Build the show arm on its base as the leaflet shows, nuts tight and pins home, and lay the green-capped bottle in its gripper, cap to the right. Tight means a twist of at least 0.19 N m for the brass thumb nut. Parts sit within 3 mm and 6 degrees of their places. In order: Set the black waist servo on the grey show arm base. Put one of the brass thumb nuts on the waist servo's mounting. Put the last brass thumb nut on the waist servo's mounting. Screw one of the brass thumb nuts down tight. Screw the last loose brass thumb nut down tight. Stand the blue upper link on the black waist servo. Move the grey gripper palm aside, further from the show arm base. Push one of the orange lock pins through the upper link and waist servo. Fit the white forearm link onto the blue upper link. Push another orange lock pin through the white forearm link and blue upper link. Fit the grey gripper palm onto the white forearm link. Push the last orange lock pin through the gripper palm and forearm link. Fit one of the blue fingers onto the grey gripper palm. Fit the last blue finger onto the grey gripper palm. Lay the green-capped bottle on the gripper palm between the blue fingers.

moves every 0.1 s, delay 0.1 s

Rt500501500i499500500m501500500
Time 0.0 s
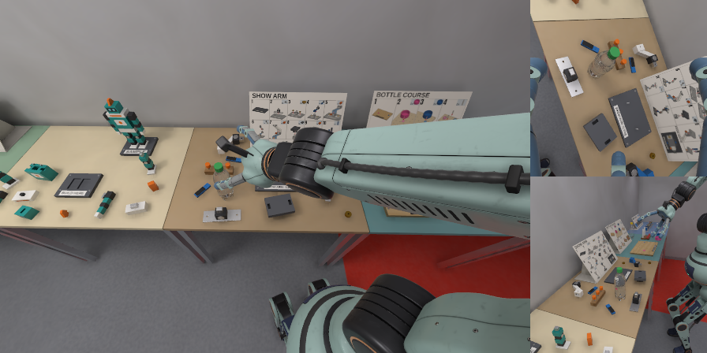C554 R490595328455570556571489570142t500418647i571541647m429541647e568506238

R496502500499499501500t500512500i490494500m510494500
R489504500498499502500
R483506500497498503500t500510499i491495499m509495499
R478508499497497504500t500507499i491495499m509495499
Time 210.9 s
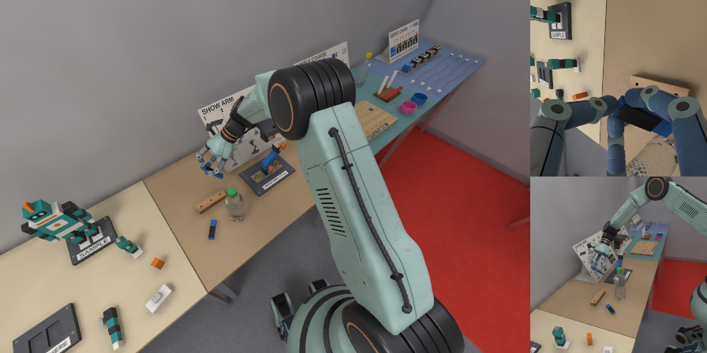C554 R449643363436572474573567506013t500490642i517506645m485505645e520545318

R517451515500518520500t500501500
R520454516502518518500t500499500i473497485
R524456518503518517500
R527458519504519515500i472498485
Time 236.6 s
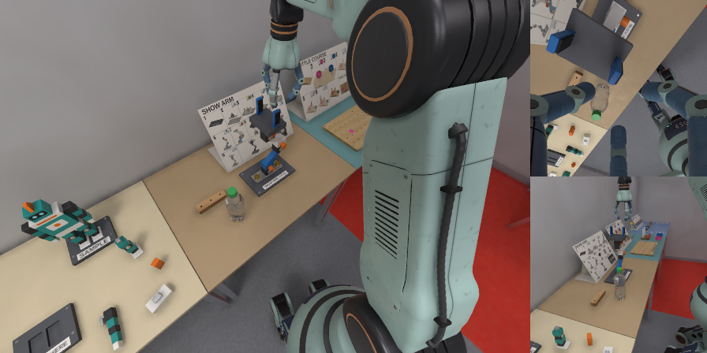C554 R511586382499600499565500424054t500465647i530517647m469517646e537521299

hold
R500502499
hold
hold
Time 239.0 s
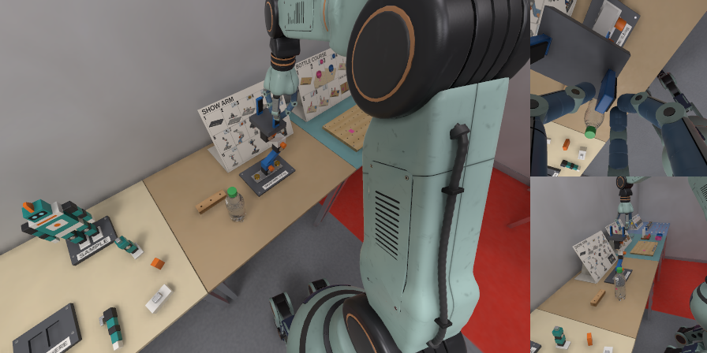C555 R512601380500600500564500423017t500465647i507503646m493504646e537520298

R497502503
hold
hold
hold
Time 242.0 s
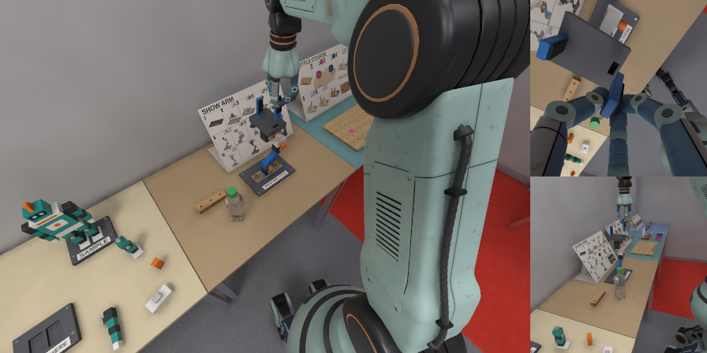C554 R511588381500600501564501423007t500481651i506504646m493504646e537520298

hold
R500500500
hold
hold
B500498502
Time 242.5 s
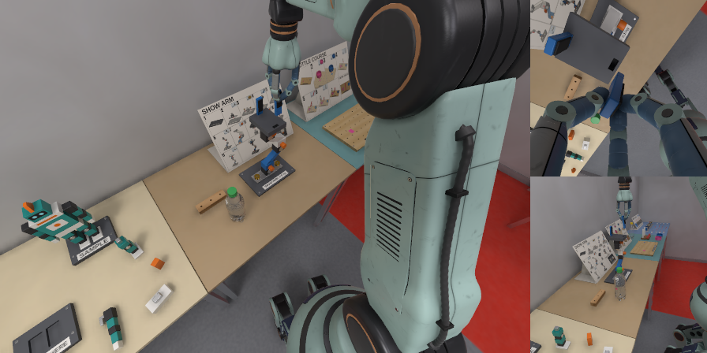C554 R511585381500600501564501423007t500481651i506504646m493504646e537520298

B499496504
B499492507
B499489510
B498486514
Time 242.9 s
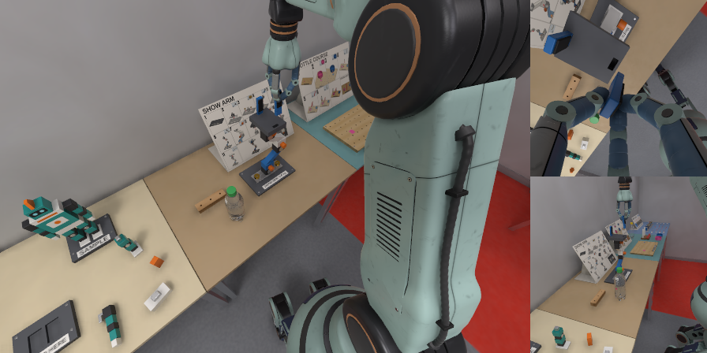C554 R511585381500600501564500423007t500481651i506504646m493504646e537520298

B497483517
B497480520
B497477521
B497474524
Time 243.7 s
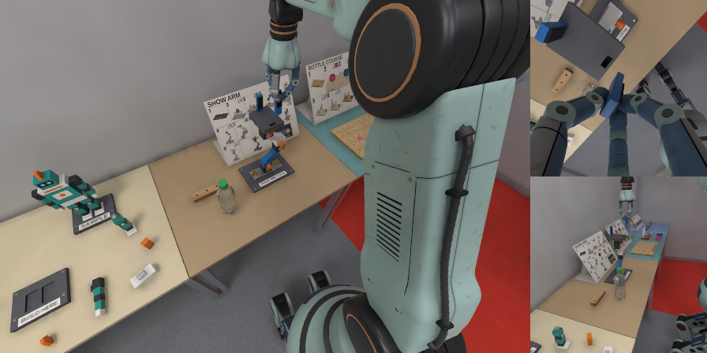C554 R511585381500600501564500423007t500481651i506504646m493504646e536520297

B496464534
B496463536
B496462536
B495461537
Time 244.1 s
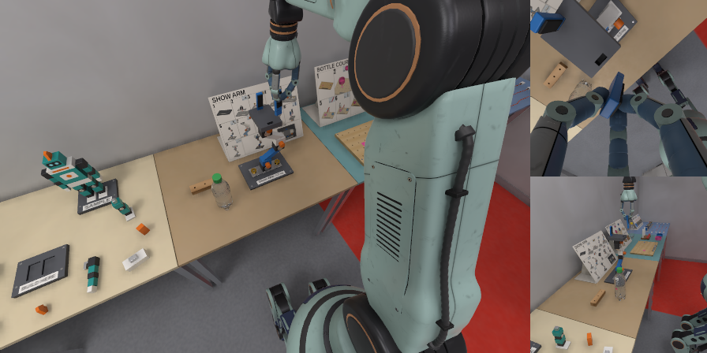C554 R511585381500600501564500423007t500481651i506504646m493504646e535520297

B495461537
B496461538
B496460538
B496460538
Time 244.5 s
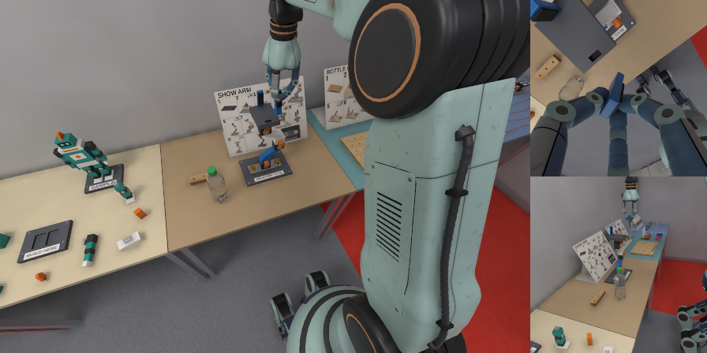C554 R511585381500600501564501423007t500481651i506504646m493504646e535520298

B496461538
B496462537
B496463535
B496464534
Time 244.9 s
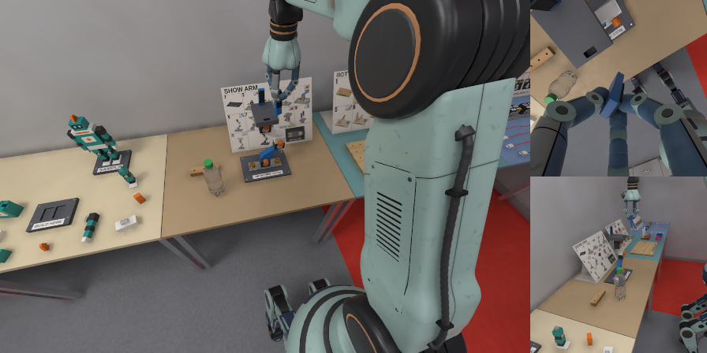C554 R511585381500600501564501423007t500481651i506504646m493504646e537520298

B496466533
B496467532
B496470529
B497472527
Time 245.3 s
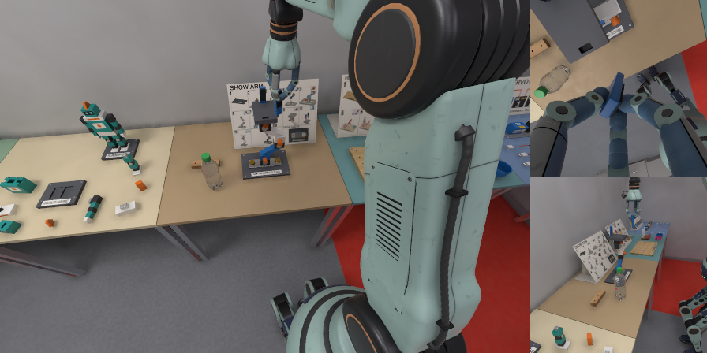C554 R511585381500600501564501423007t500481651i506504646m493504646e536520297

B497474525
B497477522
B497479520
B498482517
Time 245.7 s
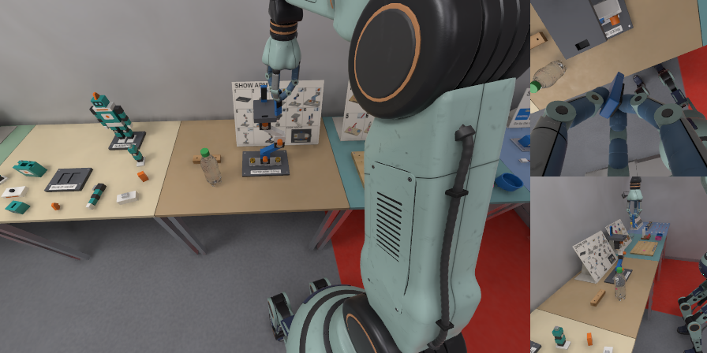C555 R511585381500600501564501423007t500481651i506504646m493504646e536520297

B498485515
B498488511
B499491508
B500495505
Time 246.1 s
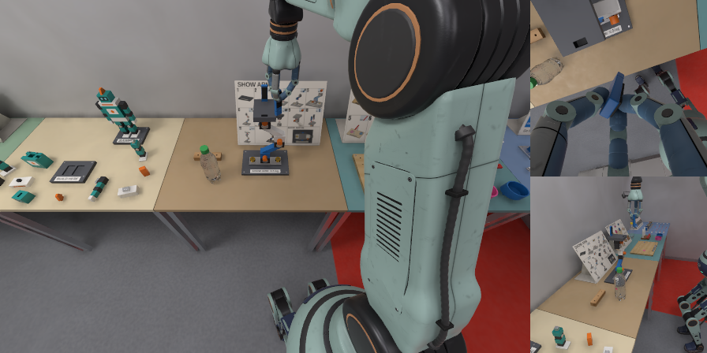C555 R511585381500600501564500423007t500481651i506504646m493504646e537520297

B500498503
hold
hold
hold
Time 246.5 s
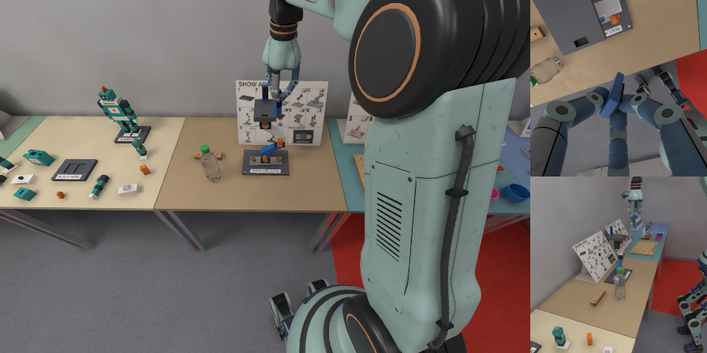C554 R511585381500600501564500423007t500481651i506504646m493504646e537520298

hold
hold
R499500503500492500500
R497500506500483500500
R496500508500476499500
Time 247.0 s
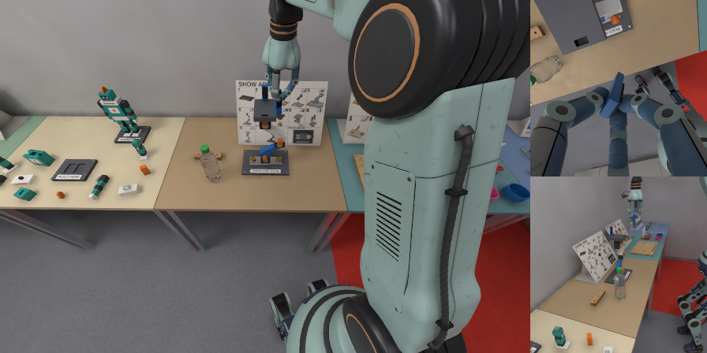C554 R511585381500600501568501426007t500481651i506504646m493504646e537520298

R495500509500472499500
R495500509499470500500
R495500510499470500500
R495501510500470499500
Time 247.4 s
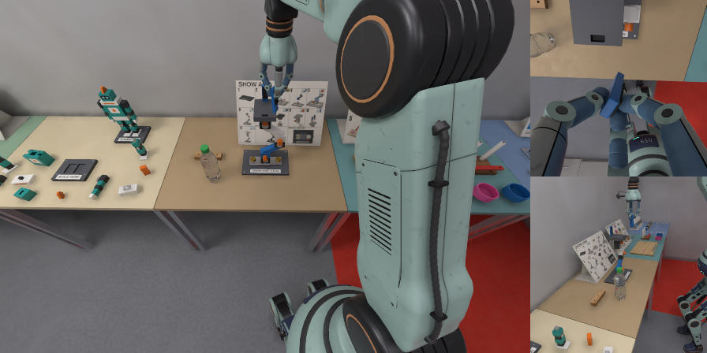C554 R509585385501600500591500459007t500481651i506504646m493503646e535523302

R495501509500469499500
R495501508499469500500
R495502508499470500500
R495502509500469499500
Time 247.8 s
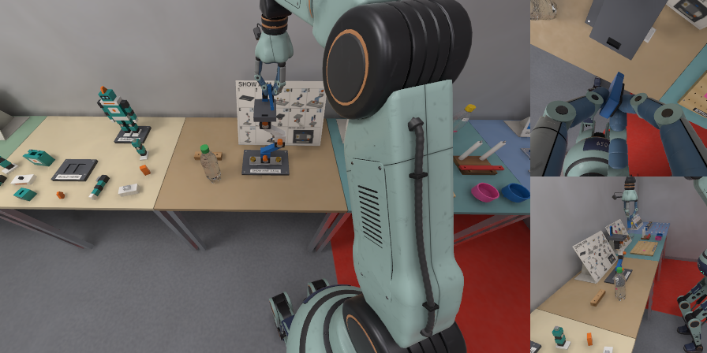C554 R507585389502600500600498504007t500481651i506504646m493503646e533527307

R495501508500469499500
R495502508499469500500
R496502508499469500500
R496503508499469500500
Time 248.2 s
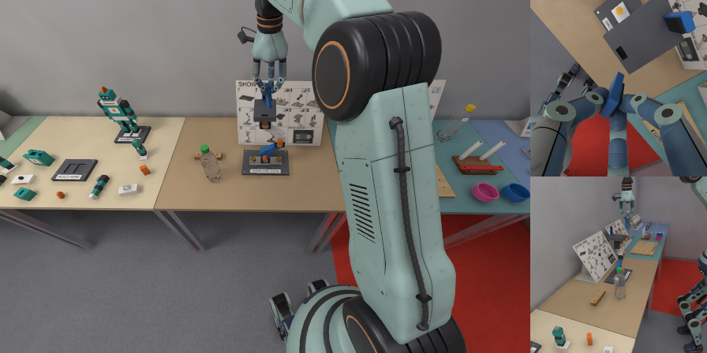C554 R505586392503600500588498548007t500481651i506504646m493503646e531531311

R495502507499469499500
R495502507499470499500
R495503506498470500500
R496503506498470500500
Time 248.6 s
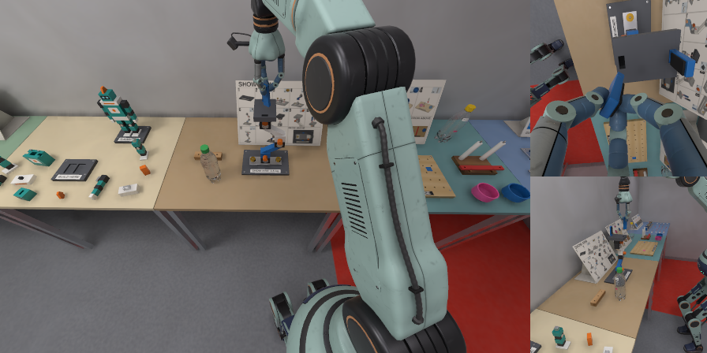C554 R503587396504600500556498583007t500481651i506504646m493503646e529536314

R496504506499470499500
R496507506499471499500
R496512505499475500500
R497515503499484500500
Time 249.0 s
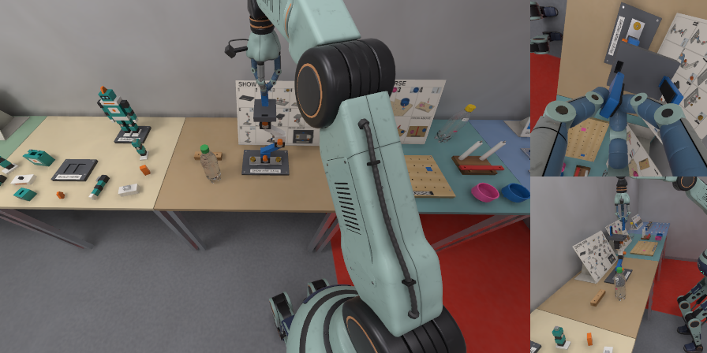C554 R501589398505600500515500599007t500481651i506504646m493503646e527540318

R499516501500492500500
R500511500500497500500
hold
hold
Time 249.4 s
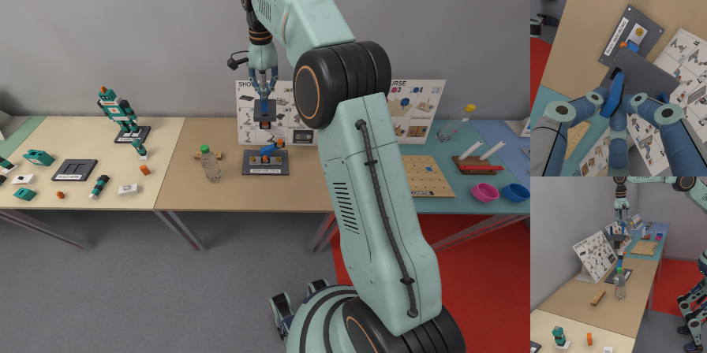C554 R500595399505600500499500600007t500481651i506504646m493503646e527541318

hold
R501502501497500501500
R502504503494500503500
R503506504493501503500
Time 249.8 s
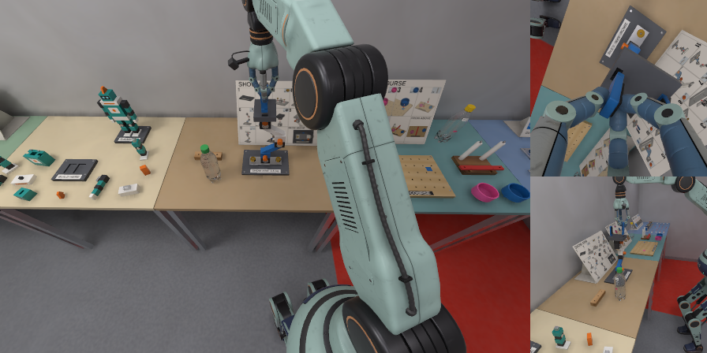C554 R500595399504600497499503600007t500481651i506504646m493503646e527542319

R504505503493501503500
hold
hold
hold
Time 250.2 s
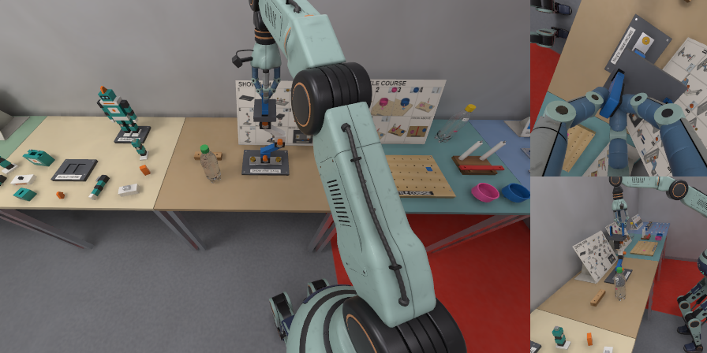C555 R501597400500599489499511599007t500481651i506504646m493503646e528551325

hold
R500501500
R500502500499499500500
R500502499
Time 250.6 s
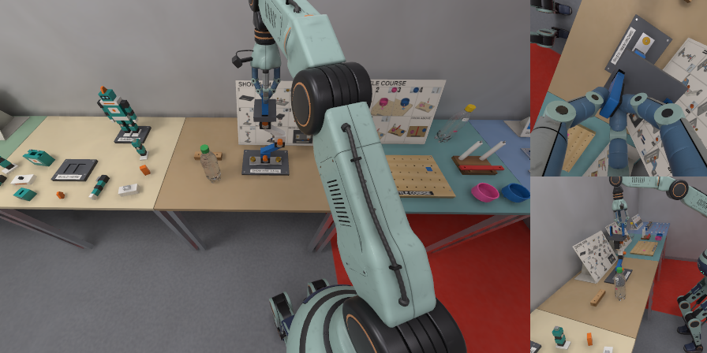C554 R501597400500599489499511599007t500481651i506504646m493503646e528551325

R500504500500499501500
R500505500
R500506500
R500505500
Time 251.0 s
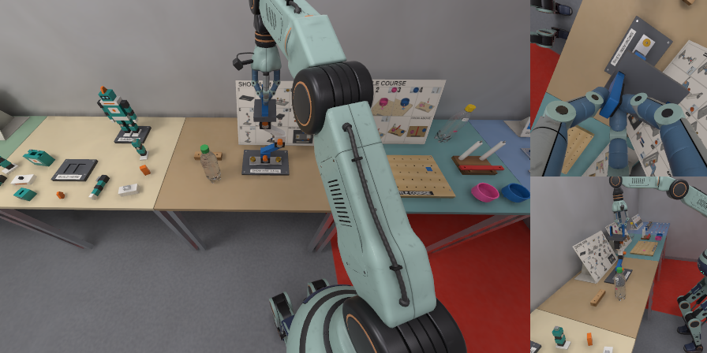C554 R501599400499599489498511599007t500481651i506504646m493503646e528550325

R500505500
R500505500
R501504500
R501504500
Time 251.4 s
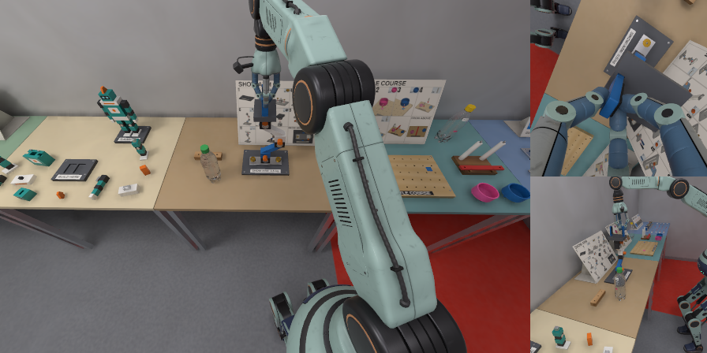C554 R501601400499599489498511599007t500481651i506504646m493503646e528550325

R501505500
R501505500
R500500500
hold
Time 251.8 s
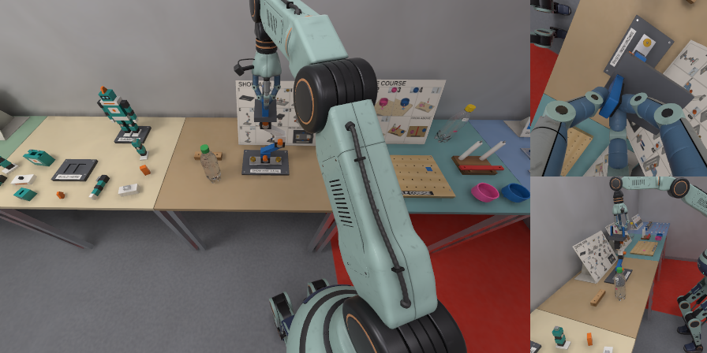C554 R502602400499599489498511599007t500480651i506503646m493503646e528549324

hold
hold
hold
hold
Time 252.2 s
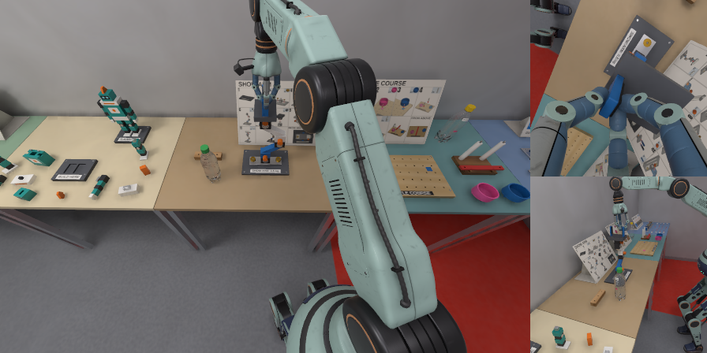C554 R502602400499599489498511599007t500480651i506503646m493503646e528549324

hold
hold
Rt500520491i499500499m502500499
Rt500509497m501500500
Rt500499500i500499500m500499500
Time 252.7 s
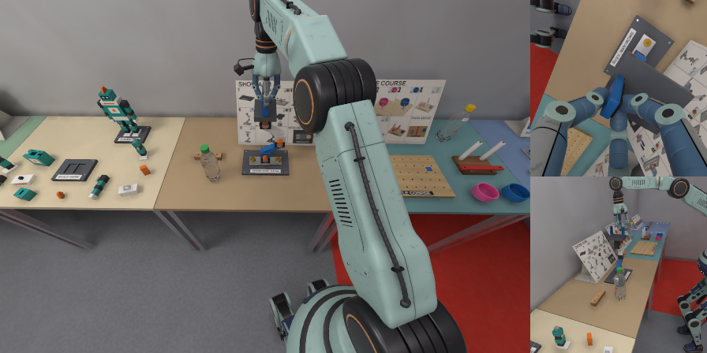C554 R502602400499599489498511599008t500482651i506506647m493506646e528549324

Rt500495501i502498500m498498500
Rt500494500i504499500m496499499
Rt500491497i512505499m488505499
Rt500486495i519510499m481510499
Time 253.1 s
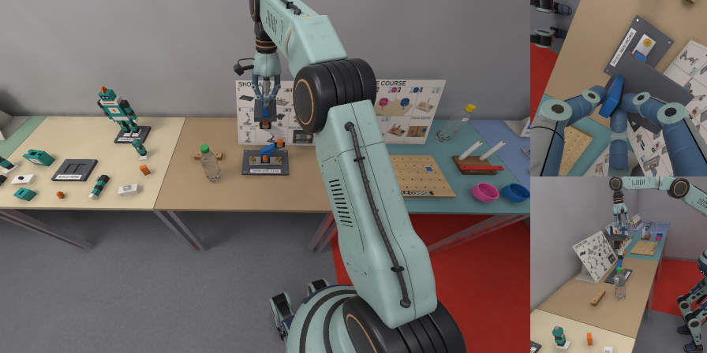C554 R502602400499599489498511599014t500476651i509506647m490505646e528549324

Rt500492496i515509500m485509500
Rt500498498m491506501
Rt500503500m497502501
Rt500503500
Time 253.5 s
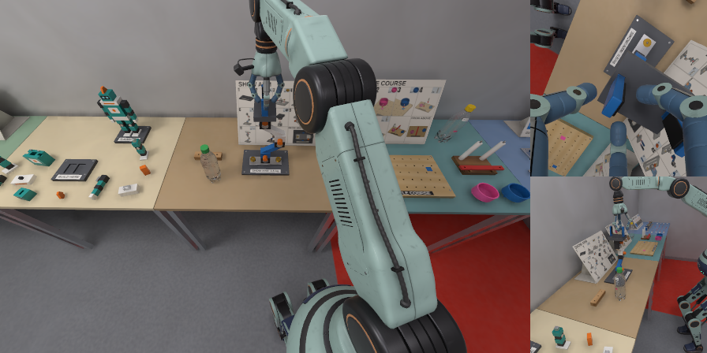C554 R502602400499599489498511599045t500467647i525515646m474515646e528549324

hold
hold
R500494500
R500486501
R500482502
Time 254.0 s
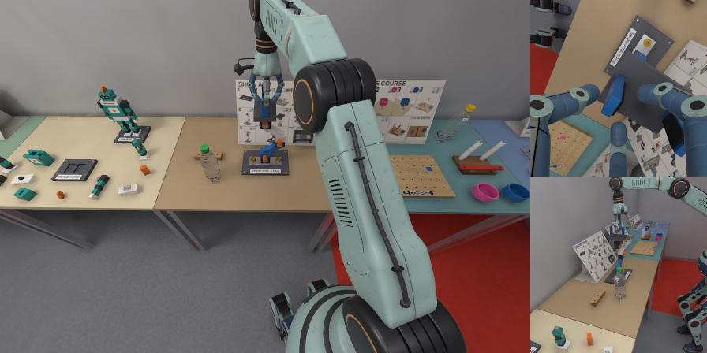C554 R502601400499599489498511599044t500470647i526515646m474515647e528549324

R500483503
R500489502
hold
hold
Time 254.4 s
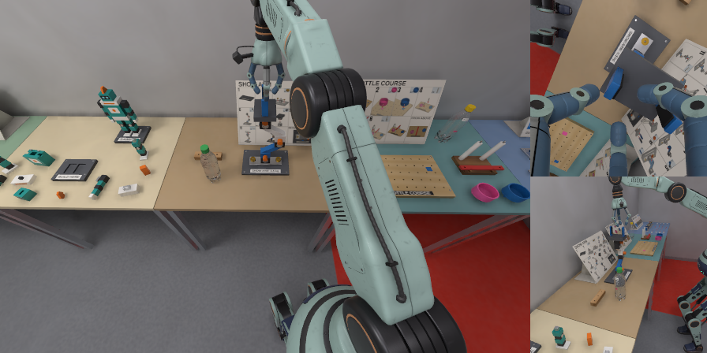C554 R502594401499599489498511599044t500470647i526515646m474515647e527555327

R489507499500499500500t500498500i503501500m498501500
R476514499501497500500t500486500i513507500m488507500
R465520498502495499500t500475500i522512500m478513500
R461522496502494499500
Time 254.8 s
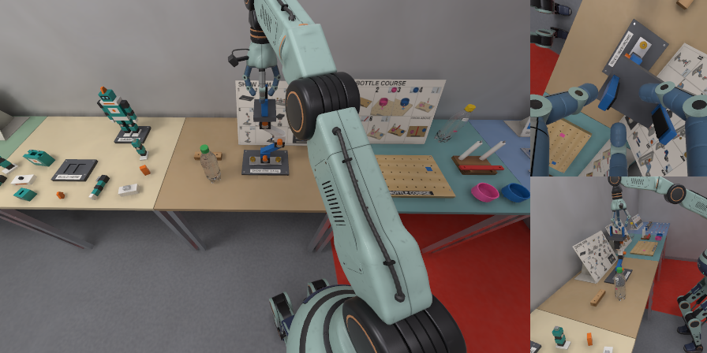C554 R497597400500599489496511599052t500465647i530517646m471517647e525556327

R458523494502494500500i511507500
R458523493503494501500
R457524491503494501500m499501500
R458523490502494500500
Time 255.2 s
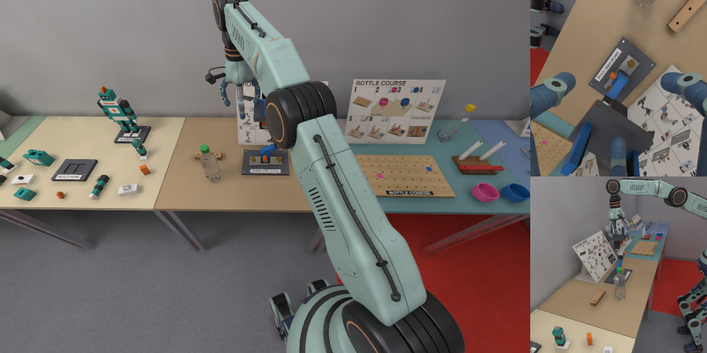C555 R479607398501600493487507599094t500445647i547527647m452527647e516559325

R458523488502494500500
R458524487503494501500
R461526486503494501500
R464529485502494501500
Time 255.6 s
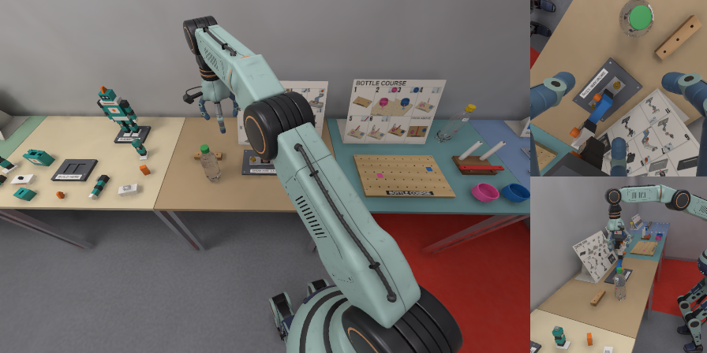C555 R461618393501600496478504598095t500445647i548528647m452528647e507563322

R469531486502495501500
R475531487502496501500
R481525489501497501500
R486518491501498501500
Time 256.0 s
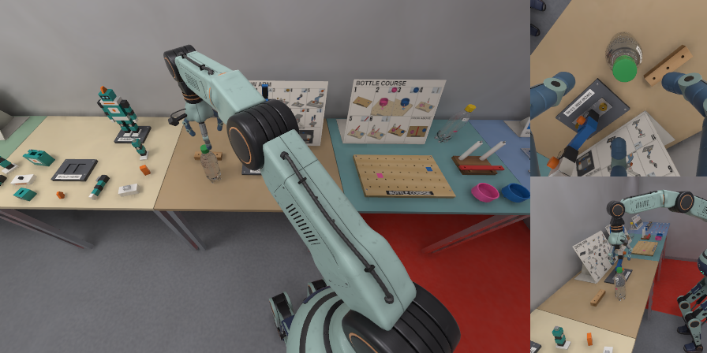C554 R449629387501600499471501596095t500445647i548528647m452528647e500565318

R492510495
R497503499500499500500
hold
hold
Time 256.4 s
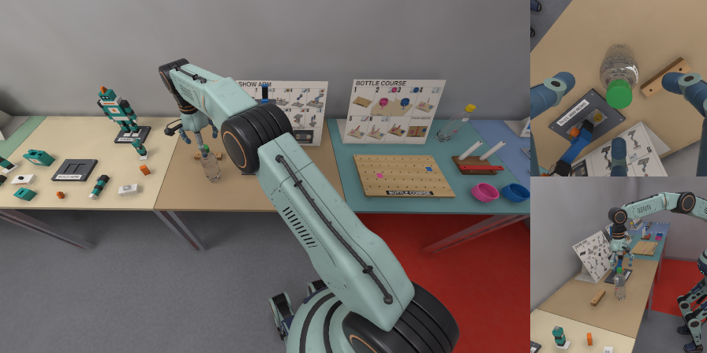C554 R443636384500600500469500595095t500445647i548528647m452528647e498566317

R501513501t500505500i496497500m504497500
R501526502
R501535501i496497500m504498500
R500536500t500504500i496498500m504498500
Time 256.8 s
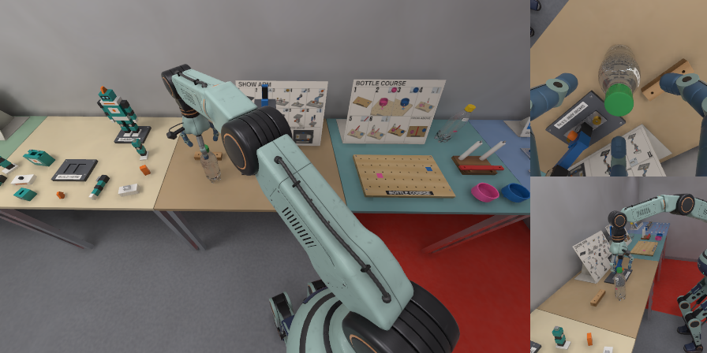C554 R443642385501600500468500595088t500448647i545526647m455526647e498568318

R500536500t500504500i496498500m504498500
R500532500t500504500i496498500m504497500
R501524500t500505500i496498500m504497500
R500516501t500505500i496498500m504497500
